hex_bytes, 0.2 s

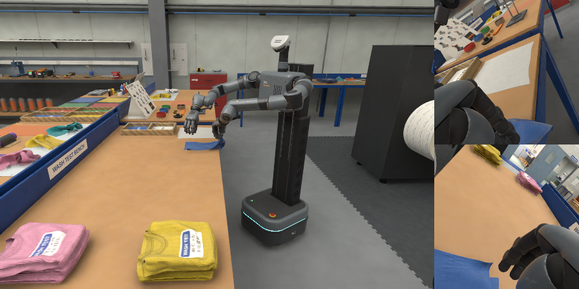R -148 509 1609, -4 99 -13, -34 -14 -93, 37, tips 17 20 124, 26 73 125, 6 74 124, -15 74 121. L 25 529 1582, 2 99 17, 54 13 -83, 0, tips 13 -44 122, 24 -48 124, 6 -51 126, -13 -48 121. Base. Camera 606, 0 35 94, 100 -1 0

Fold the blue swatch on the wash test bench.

7D494B8BA8C98117149FF8008008008008008008008008008008008007F380680C7A383F8EAFFF800800800800800800800800800800800800800800800
